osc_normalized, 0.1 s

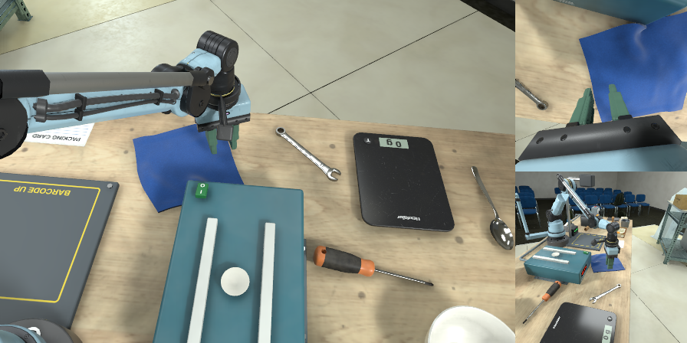R 452 148 940, 0 0 -100, -93 38 0, 30. Camera 199 -207 1481, 40 40 -83, 75 -66 5

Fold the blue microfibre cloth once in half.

[-0.003, -0.001, -0.032, 0.000, 0.000, 0.005, 0.37]
